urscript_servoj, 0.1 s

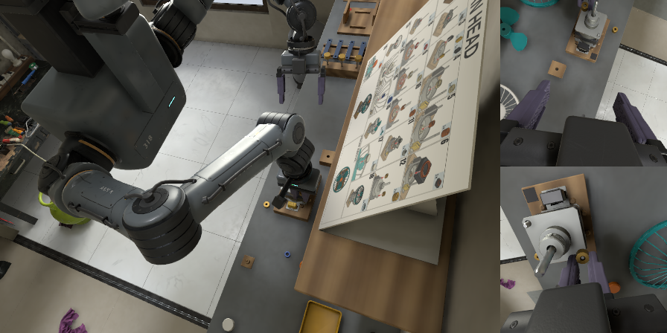R joints 110 12 -113 96 -70 17 84, 475 -35 105, 0 0 -100, 100 -1 0, 17. L joints 126 65 -113 127 -58 26 80, 414 191 218, 9 -50 -86, -98 -17 0, 94. Torso joints 456. Base. Camera 631 -364 907, -34 40 -85, 91 36 -20
servoj([1.9180, 0.2126, -1.9670, 1.6779, -1.2146, 0.3018, 1.4591]) # right
rq_move(209) # right
servoj([2.1970, 1.1430, -1.9799, 2.2101, -1.0137, 0.4472, 1.3934]) # left
rq_move(0) # left
set_torso([0.456])
set_base([0.000, 0.000, 0.0000])

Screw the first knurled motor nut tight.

servoj([1.9053, 0.2156, -1.9484, 1.6871, -1.2315, 0.2873, 1.8935]) # right
rq_move(229) # right
servoj([2.1952, 1.1429, -1.9811, 2.2097, -1.0126, 0.4451, 1.3918]) # left
set_base([0.000, 0.000, -0.0001])
